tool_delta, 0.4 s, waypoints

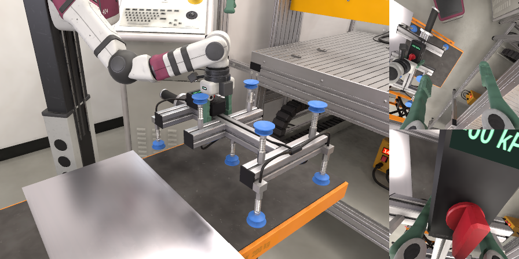R 73 401 783, 6 100 -7, 80 0 60, 60. L 112 127 1016, -1 100 0, 15 0 99, 100. Camera 1403, 1 48 88, 100 -2 0

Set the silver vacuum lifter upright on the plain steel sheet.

R505382490500498500491 L501498499
